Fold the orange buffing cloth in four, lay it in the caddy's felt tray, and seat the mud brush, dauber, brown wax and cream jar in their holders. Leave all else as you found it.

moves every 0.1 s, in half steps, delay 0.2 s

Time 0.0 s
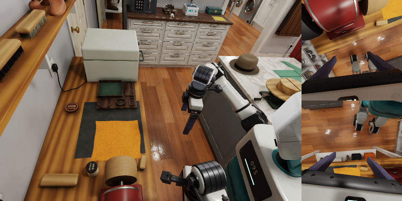C544 R557649378500600499493499400128e594615434 L542658293499600501507499600128e565621228

hold
R500496500 L500496500
R500484500e500486500 L500486500e500486500
R500470500e500468500 L500470500e500470500
R500458500e500458500 L500458500e500458500
R500450500e498454498 L500450500e500454502
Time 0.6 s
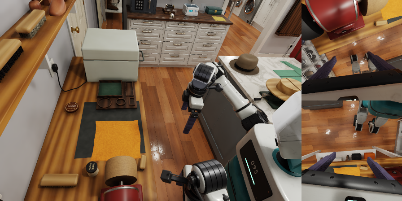C544 R557646379500600499493499400128e594614434 L542656293499600501507499600128e565620228

R500448500e498452498 L500446500e500452502
R500450500e500454498 L500450500e500452502
R500456500e500458500 L500458500e500456500
R500462500e500458500 L500462500e500460500
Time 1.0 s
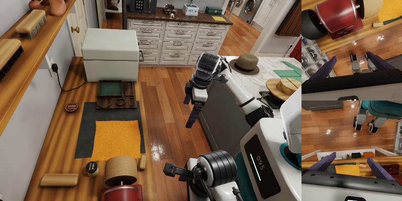C544 R557636379500600499493499400128e593604433 L542644293499600501507499600128e565610228

R500462500e500458500 L500460500e500460500
R500458500e500458500 L500458500e500458500
R500458500e500458500 L500458500e500458500
R500460500e500460500 L500460500e500460500
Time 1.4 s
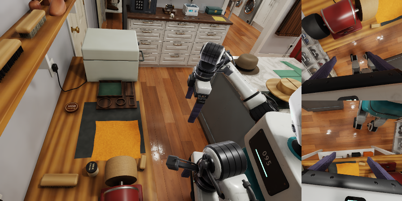C544 R557625379500600499493499400128e594592433 L542634293499600501507499600128e565598229

R500466500e500464502 L500466500e500464498
R500478500e502470504 L500478500e500472496
hold
hold
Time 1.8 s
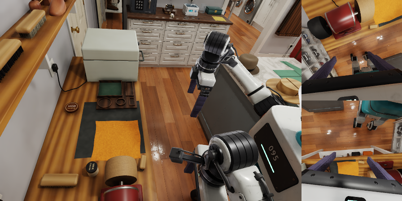C544 R557618379500600499493499400128e594584434 L542627293499600501507499600128e565590228

hold
hold
hold
B500500499
B500500494
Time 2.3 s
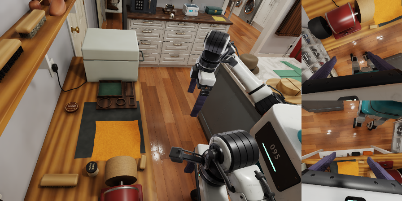C544 R557618379500600499493499400128e594584434 L542627293499600501507499600128e565590228

B500500485
B500500474
B500500464
L500500502 B500500456
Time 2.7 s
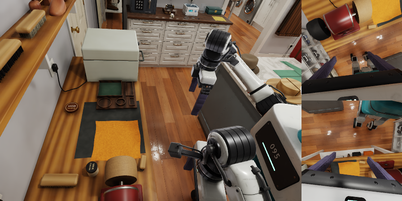C544 R559618382500600499489499401128e599584436 L541627298499600501511499599128e561590232

R502500502 B500500449
L500500502 B500500441
B500500434
B500500429
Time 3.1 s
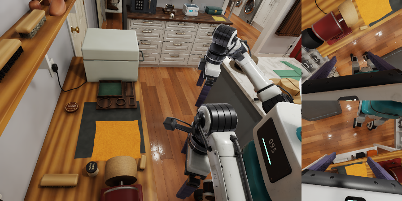C544 R569618394500600499476499403128e612584441 L539627312499600501524499597128e553590242

B500500426
B500500423
B500500421
B500500420
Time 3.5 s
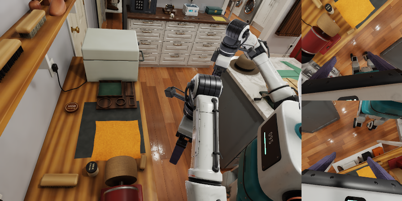C544 R587618410500600499455499411128e638584446 L541627337499600501545499590128e539590264

B500500420
L502500500 B500500422
B500500426
B500500430
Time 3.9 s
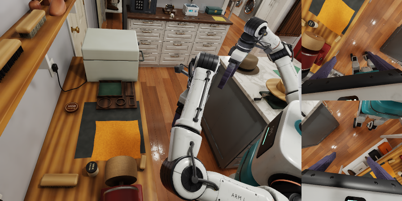C544 R611618422500600499435499424128e670584445 L548627363500600501565499576128e529590293

B500500435
B500500442
B500500450
B500500457
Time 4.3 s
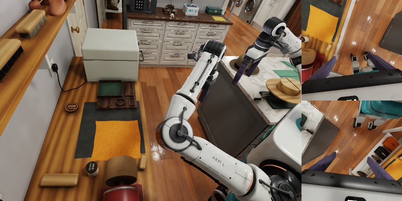C544 R635618428499600499419499441128e701584436 L561627385500600501581500559128e526590325

L498500498 B500500466
R498500500 B500500475
B500500485
L498500500
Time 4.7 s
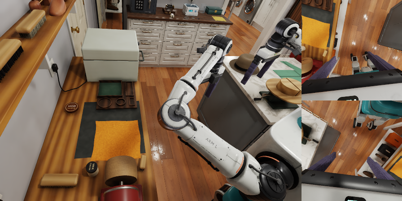C544 R647618429499600499414499449128e712584431 L568627393500600501586500551128e527590336

R498500500 B504500500
L498500500 B511500501
B520500500
B527500500
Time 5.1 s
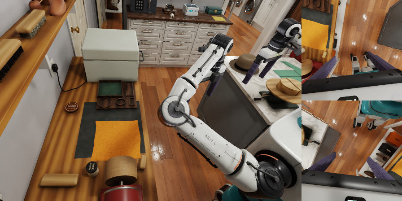C544 R648618430499600500413499451128e714584429 L569627395500600502587499549128e527590340

B534500500
B540500500
B547500499
B552500499
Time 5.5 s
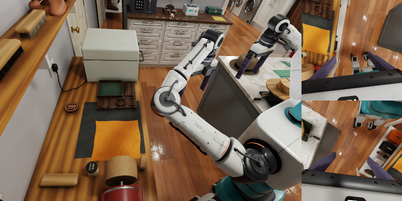C544 R640618443499600500413499451128e706584443 L561627408500600502587499549128e519590353

B557500500
B561500500
B565500500
B567500500
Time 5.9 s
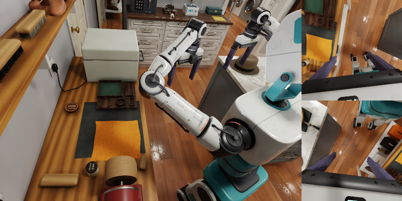C544 R628618465499600500413499451128e694584465 L549627430500600502587499549128e507590375

B569500500
B571500500
B571500500
B571500500
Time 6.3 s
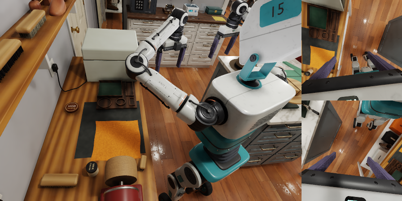C544 R613618491499600499413499451128e680584491 L534627456500600502587499549128e493590401

B570500500
B567500500
B564500500
B561500500
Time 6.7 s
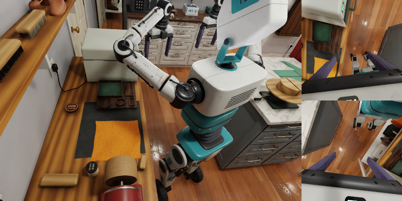C544 R598618518500600499413499451128e665584518 L519627483500600501587499549128e478590428

B557500500
B552500500
B546500500
B539500500
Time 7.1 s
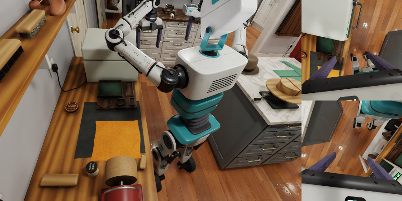C544 R587618538500600499413499451128e655584535 L508627503500600501587499549128e468590445

B533500500
B526500500
B519500500
B512500500
